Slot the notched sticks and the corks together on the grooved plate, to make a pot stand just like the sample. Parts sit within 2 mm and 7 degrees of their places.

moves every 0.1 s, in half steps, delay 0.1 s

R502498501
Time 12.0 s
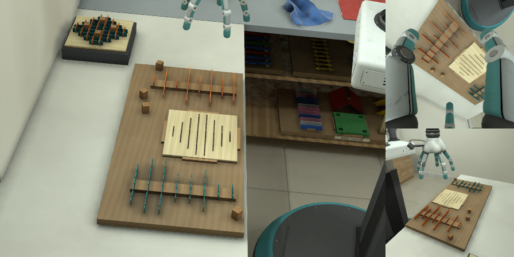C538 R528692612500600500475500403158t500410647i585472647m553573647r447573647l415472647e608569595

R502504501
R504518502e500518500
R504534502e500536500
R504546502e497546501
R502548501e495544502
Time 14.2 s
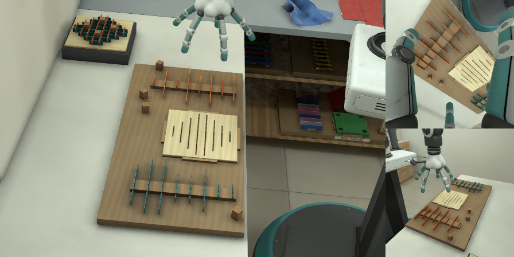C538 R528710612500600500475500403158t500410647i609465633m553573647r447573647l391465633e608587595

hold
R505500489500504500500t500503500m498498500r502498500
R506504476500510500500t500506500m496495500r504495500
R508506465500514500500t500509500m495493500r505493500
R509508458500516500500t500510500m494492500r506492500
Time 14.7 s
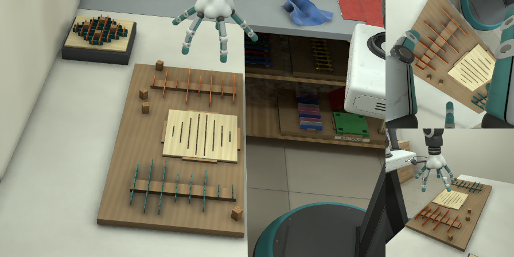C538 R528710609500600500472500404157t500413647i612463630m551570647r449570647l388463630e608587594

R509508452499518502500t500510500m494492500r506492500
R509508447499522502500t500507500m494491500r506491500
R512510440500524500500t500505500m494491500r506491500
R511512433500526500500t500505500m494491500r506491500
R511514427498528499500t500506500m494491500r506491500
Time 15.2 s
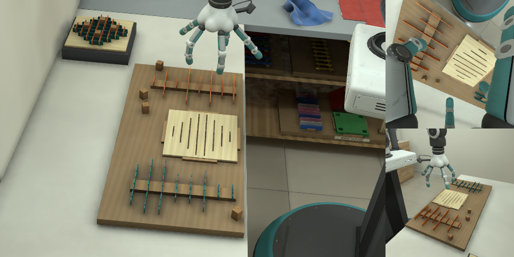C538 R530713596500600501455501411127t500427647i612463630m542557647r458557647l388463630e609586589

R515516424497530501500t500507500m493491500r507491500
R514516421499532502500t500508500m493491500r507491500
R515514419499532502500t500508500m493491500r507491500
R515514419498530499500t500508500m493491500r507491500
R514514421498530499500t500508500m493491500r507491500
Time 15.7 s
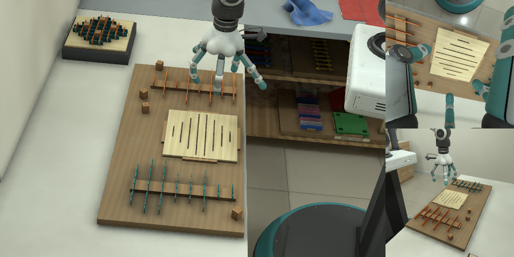C538 R533718575500600501432500427099t500437647i612463629m532544647r468544647l388463629e608586583

R514514421498532499500t500508500m493490500r507490500
R515516419497532501500t500509500m493490500r507490500
R515516419497530501500t500510500m493490500r507490500
R514514421500530500500t500511500m493490500r507490500
R514514421500532500500t500511499m493490499r507490499
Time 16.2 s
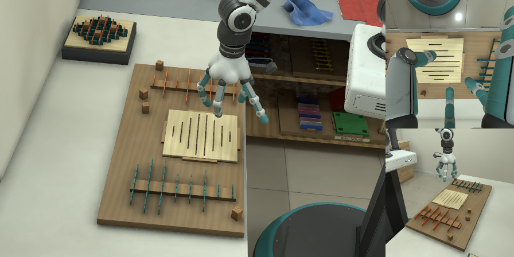C538 R536722553500600500414500450067t500450647i612463629m522531647r478531647l388463629e606588575

R514516421497532501500t500511499m493490499r507490499
R516518422497530501500t500511500m493490500r507490500
R515520424498530499500t500511500m493490500r507490500
R512526425498530499500t500511500m493491500r507491500
R513532429497530501500t500511500m496495499r504495499
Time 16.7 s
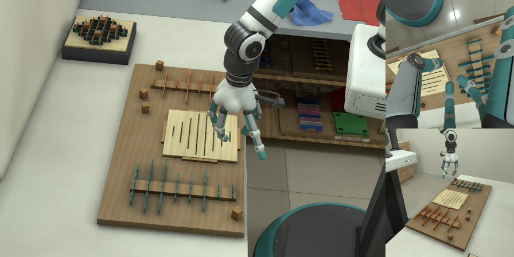C538 R540727531500600500403500476033t500468647i612463629m512517647r488517647l388463629e603592565

R511536437499528502500t500511500m497496499r503496499
R511538448500526500500t500512500
R508540460498522499500t500505499m498497499r502497499
R506542470497518501500t500510494i497501503m493490494r507490494l503501503
R506540481t500502500i501500500m499500500r501500500l499500500
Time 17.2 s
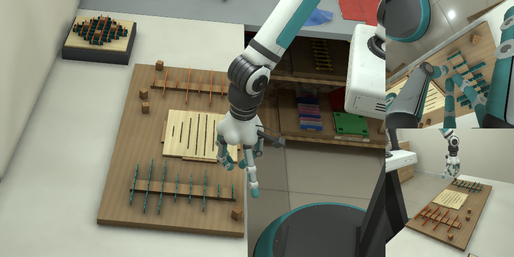C538 R542738515500600501400500501011t500484647i612463629m508510646r492510646l388463629e598599554

R505534489t500501500m499500500r501500500
R502528494t500507497i499501501m494495496r506495496l501501501
R503524499500500500500t500498501i501500499m500502501r500502501l499500499
R502512501t500498501m500501500r500501500
Rt500503499i501500499m496498498r504498498l499500499
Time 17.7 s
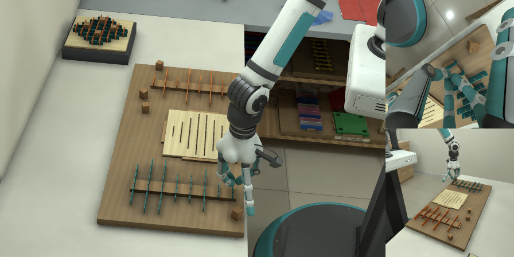C538 R543747512500600500400500506001t500491643i610464632m506505645r494505645l390464632e594604550

Rt500513492i497501502m491491492r509491492l503501502
Ri494502505m491490492l506502505
Rt500494504i504498496m501505502r499505502l496498496
Rt500494504m500504502r500504502
Rt500499501i506498495m497500499r503500499l494498495
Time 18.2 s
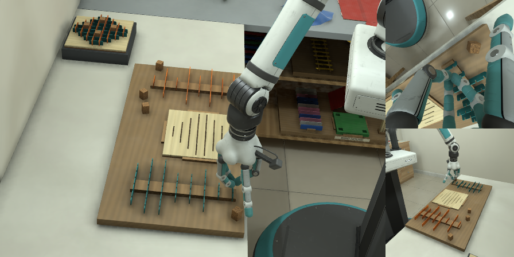C538 R543747512500600500400500506000t500493642i604466637m506505644r494505644l396466637e594605550

Rt500508495i499500501m494494495r506494495l501500501
R504498502t500508496i495502504m494494496r506494496l505502504
R504496502t500503498i493502506m495497497r505497497l507502506
R504496502i494502505m496498498r504498498l506502505
Rt500495504i507498494m501505502r499505502l493498494
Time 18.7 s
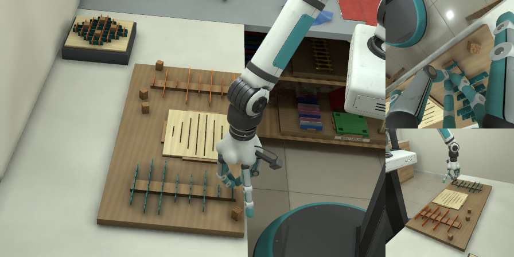C538 R543747512500600500400500506000t500493643i605466636m506505644r494505644l395466636e594604550

Rt500495504i506498495l494498495
hold
R501502503i504499496m500502501r500502501l496499496
R500512504i504499496l496499496
R502518505
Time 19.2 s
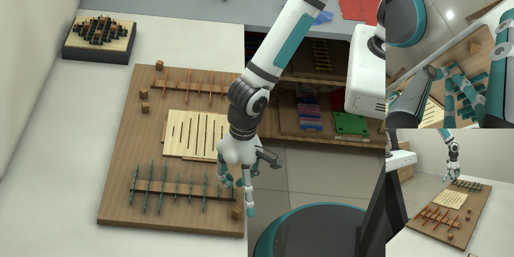C538 R543747512500600500400500506008t500488647i609464632m508510646r492510646l391464632e594604550

R503520503
R502518501
R502516501
R502510501
hold
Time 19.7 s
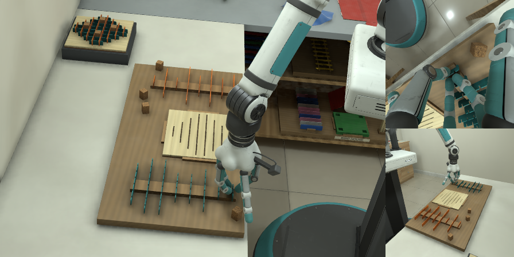C538 R543753513500600500400500506009t500488647i609465632m508510647r492510647l391465632e591608548

hold
hold
Rt500504500m498497500r502497500
Rt500505500m497496500r503496500
Rt500505500m496496500r503496500
Rt500505500m495494502r505495502
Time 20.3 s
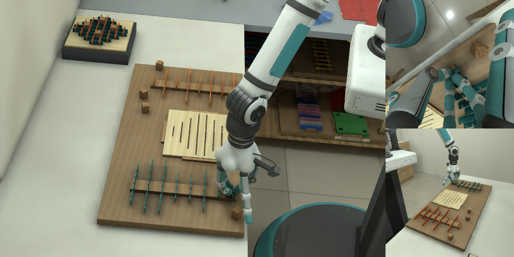C538 R543754513500600500400500506004t500491647i609465632m507508647r493508647l391465632e591608548

Rt500502499m495495501r505495501
Rt500504497i501500499m496496495r504496496l499500499
Ri499500501l501500501
Rt500508497i498501502m494494495r506494495l502501502
R502492501i498500501m495495497l502500501
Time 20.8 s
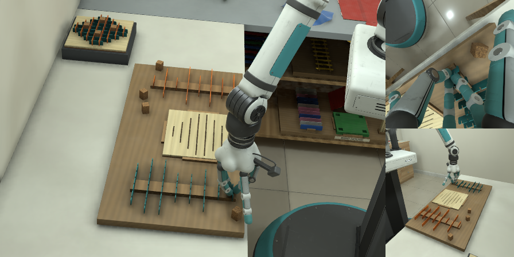C538 R543754513500600500400500506001t500492647i608465634m506507648r493507648l392465634e591608548

R502482501i498500501r506494497l502500501
R503470503i499500501m494493496l501500501
R503458508i496502503l504502503
R503458523
R504466547502500501500i498501501l502501501
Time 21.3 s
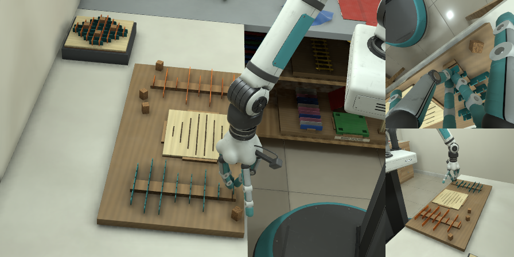C538 R543747514500600500400500506001t500493648i604466637m506507650r493507650l396466637e594604550

R503478571i498501501l502501501
R504488588501500503500i497501501l503501502
R504496599503500503500
R506498604
R506498604504500502500
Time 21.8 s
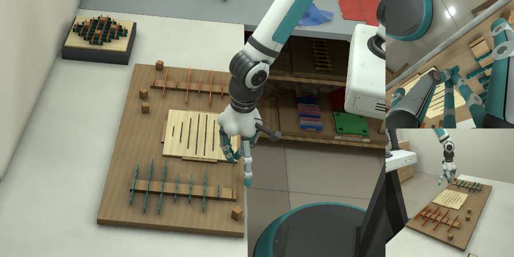C538 R543743535498600501400498506001t500493648i599468639m506507650r493507650l400468639e596597560

R506498604504500502500
R505498596
R505500585504502502500
R505504571
R505510561504500502500
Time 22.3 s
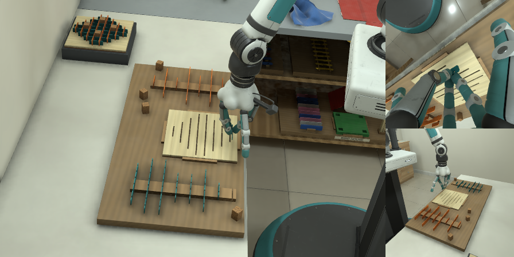C538 R544743560497600503400497506001t500493648i599468639m506507650r493507650l401468640e597594572

R504518543
R501522522
R501518507
R502508501
hold
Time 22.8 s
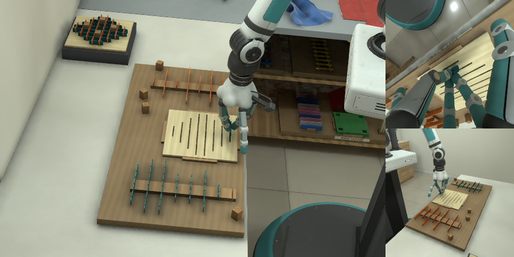C538 R544748567497600504400497506001t500493648i599468639m506507650r493507650l401468640e593596575

hold
hold
hold
R503508503500500506500
R504516502498502510500
R504514500
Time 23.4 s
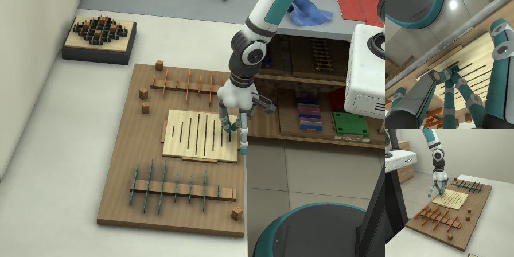C538 R544750568494600504400494506001t500493648i599468639m506507650r493507650l401468640e593596575

R502510501
R502508501
R502508501
R502506501499500502500
R502504501497500501500
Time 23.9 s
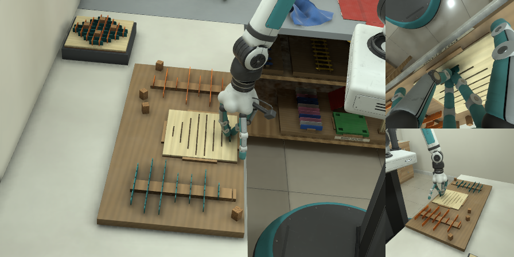C538 R544753567492600504401492507001t500493648i599468639m506507650r494507650l401468640e591598575

R504502502496500498500
R502502501496500498500
R499502502495500496500
R499502502496500494500
R501500503497500497500
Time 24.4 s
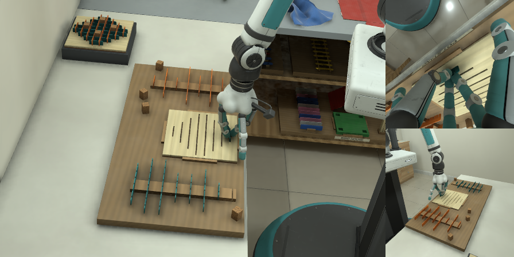C538 R544753567494600500400494507001t500493648i599468639m506507650r494507650l401468640e590598575

Rm493493495
hold
hold
Rt500503498m497496497r503497498
Rt500501500m501500500r501500500
Rt500499500m501501499r499501499
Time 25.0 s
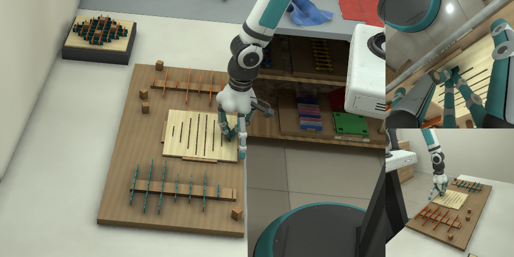C538 R544753567495600500400495507001t500493648i599468639m506507650r493507650l401468640e589599576

hold
Rt500499499m500501498r499501498
Rt500499500m501501499r499501499
Rt500495499i501500500m502504499r497504499l499500499
Ri507498496m501502499r500502499l493498495
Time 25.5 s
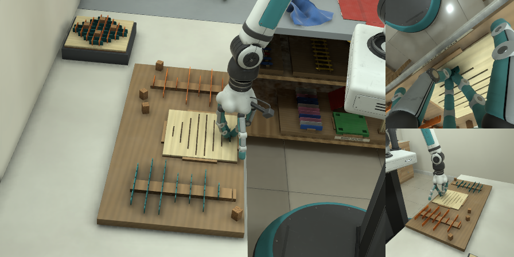C538 R544754567495600500400495507006t500491648i599468639m508509649r492509648l401468640e589599576

Rt500498499i510497493m500501499r501501499l490497492
Ri510496493m499499499r502499499l490496492
Ri507497494l492497494
Ri504498496m499499499
Ri502499498l497499498
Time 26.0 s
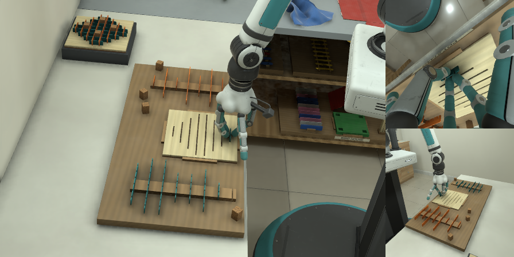C538 R544754567495600500400495507008t500488647i611464631m508510647r493510647l389464631e589599576

hold
Ri501500499m499500500
R502490501
R502476501
R499462493
R493456480
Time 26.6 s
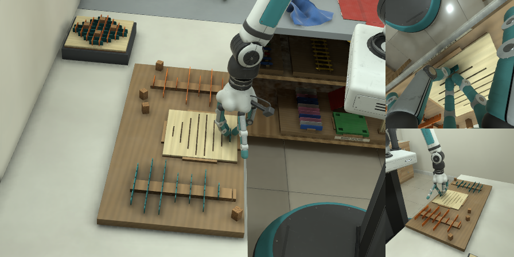C538 R544752567495600500400495507008t500488647i612464629m507509647r493510647l389464631e591597576

R482462460499500497500
R471474440
R461486423501498498500l498499498
R455494411501498498500
R452498404
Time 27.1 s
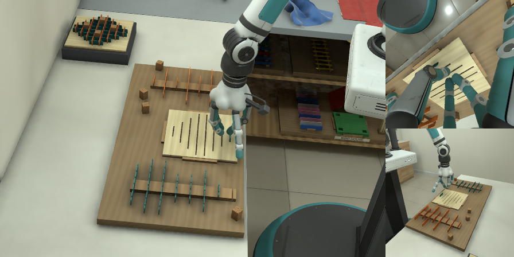C538 R538744554497600500400497507008t500488647i612464629m507509647r492510647l388464630e594596571

R453498402499500497500
R452498404
R453498406
R457502412498500499500
R462506421
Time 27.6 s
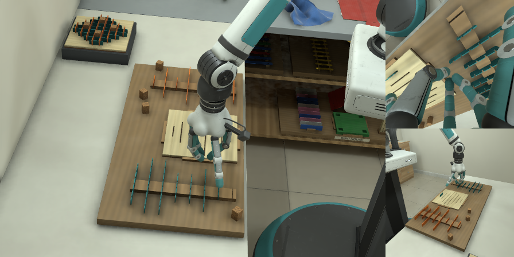C538 R524744528499600500400499506008t500488647i612464629m507509647r492510647l387463629e587606559

R471518440498500499500
R482532464
R494538484
R500534496
R500522500
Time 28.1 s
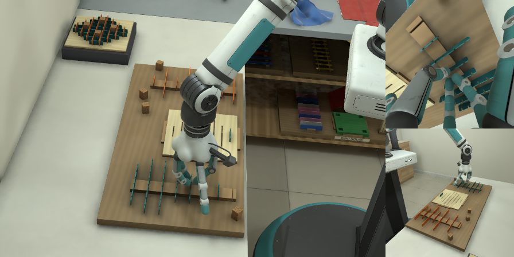C538 R517750514500600500400500506008t500488647i612464629m507509647r492510647l387463629e581616551

hold
R502500501
R504498502
hold
Rt500504500m497497500r503497500
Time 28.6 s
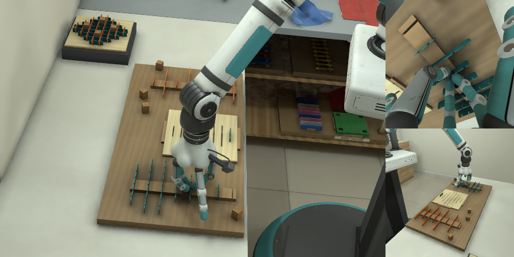C538 R517754514500600500400500506008t500488647i612464629m507509647r492510647l387463629e580618550

Rt500505500m496496500r504496500
Rt500506500m496495501r504495500
Rm495494501r505494501
Rt500504497i499500502m496496496r504496496l502501502
Ri497501503l504502504
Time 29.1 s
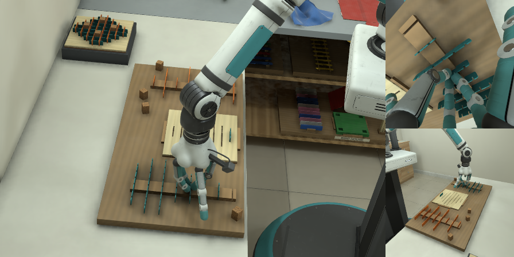C538 R517753514499600500400499506002t500492648i612464629m506507650r493507650l387463629e580618550

Ri495502504l505502505
Ri494502505l505502504
Ri494502505l504501503
Rl503501502
R502490501i495502504l505501504
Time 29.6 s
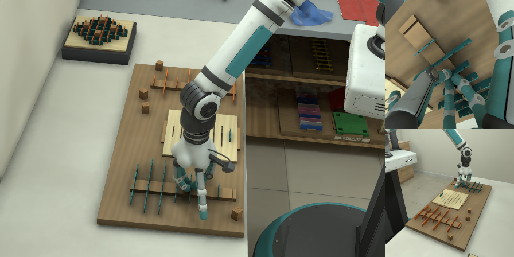C538 R517754514500600500400500506002t500493646i606466635m506507647r493507647l394466635e580618550

R502480501i495502504l505502504
R503468503
R505458509l501500501
R511458524502500501500l501500500
R521466548l500500499
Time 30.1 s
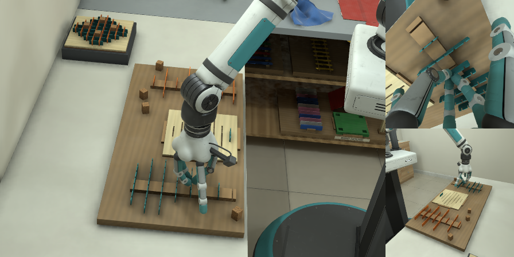C538 R518748515499600500400499506002t500493646i600468639m506507647r493507647l398467638e582614552

R529478569l499500499
R536488585502498501500l501500501
R540496595504500502500
R542498600504500502500
R544498601504500502500l501500500
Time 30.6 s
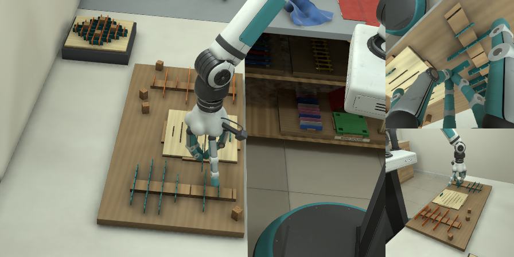C538 R525743533498600501400498506002t500493646i600468640m506507647r493507647l399467639e588604561

R543498599l499500499
R539500593504500502500i500500499l499500499
R535500582l501500500
R531502570
R525508558502500501500
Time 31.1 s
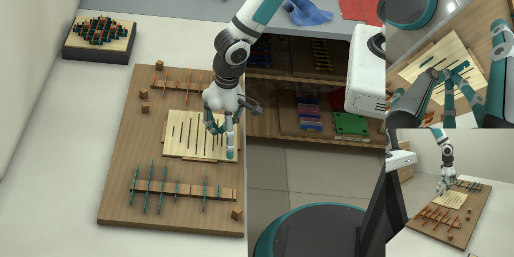C538 R535743558497600503400497506002t500493646i599468639m506507647r493507647l400467639e593597572

R519516543
R510522522502500501500i500500501
R505518509l499500500
hold
R504500502
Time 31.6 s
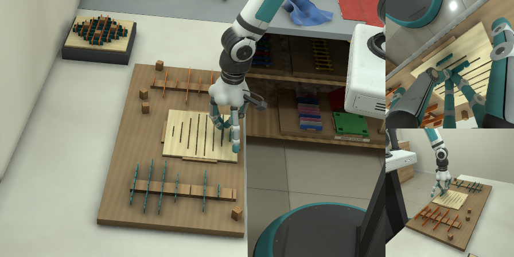C538 R539748567496600504400496505002t500493646i601468639m506507647r493507647l401467639e591597576

hold
Ri500500499
hold
hold
R502508501501502498500
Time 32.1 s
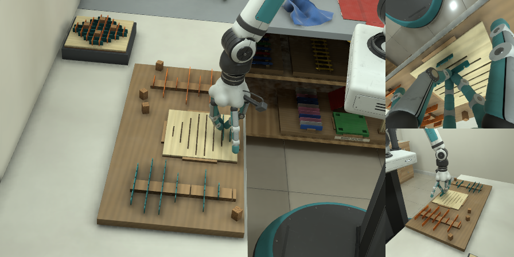C538 R539748568496600504400496506002t500493646i599468640m506507647r493507647l400467639e591597576

R502518501499506497500
R502518501499504497500i500500501
R501512503
R501508503
R502508501
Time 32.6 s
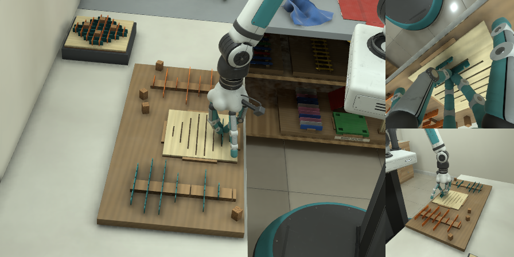C538 R539752568498600504400498508002t500493646i601468639m506507647r493507647l400467639e588600575

R502506501497500501500
R502506501i501499499
R502504501496500500500
R503500499494500498500
R502498501495500496500i499500500
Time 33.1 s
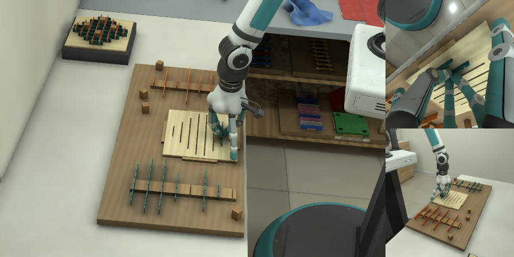C538 R539754567498600502400498508002t500493646i601467639m506507647r493507647l400467639e587601576

R499498502496500494500
hold
hold
hold
Rt500502499m498498499r502498499
Rt500500499m500499500r501500500
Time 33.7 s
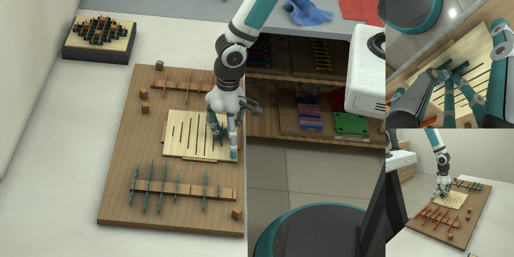C538 R538754567502600500400502508002t500493646i599467639m506507647r493507647l400467639e586602576

Rt500499500m500501500r500501500
Rt500499500m500501500r500501500
Rt500499500m501501499r499501499
Rt500499500m501501499
Rt500499500
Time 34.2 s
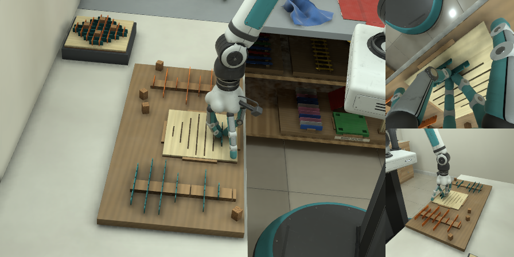C538 R538754567502600500400502508005t500491646i599467639m507508648r492509648l400467639e586602576

Rt500499500i502499499m500501500l498499498
Rt500499500i508498495r501500500l493498495
Rt500499500i510497493l490497493
Ri509497493m499500500l491497493
Ri506498495l494498495
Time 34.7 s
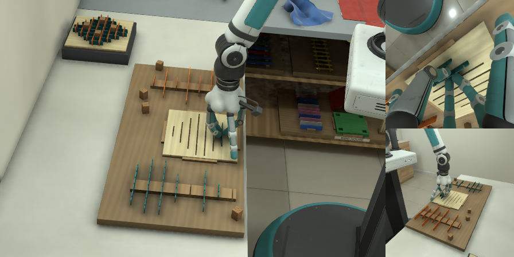C538 R538754567502600500400502508007t500489646i606465635m508509647r492509647l394466635e586602576

Rl496499496
R502490501
R502476501i502500498
R502464494
R499458482i502499498
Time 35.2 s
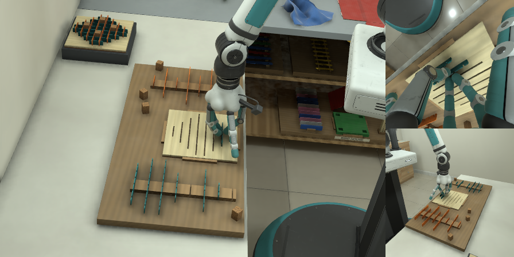C538 R538752567502600500400502508007t500489646i611464631m508509647r493509647l388464630e587600577

R492462462i503499497
R488472441
R483484421500498500500i501500498
R478492408
R477498401499498502500i502499498
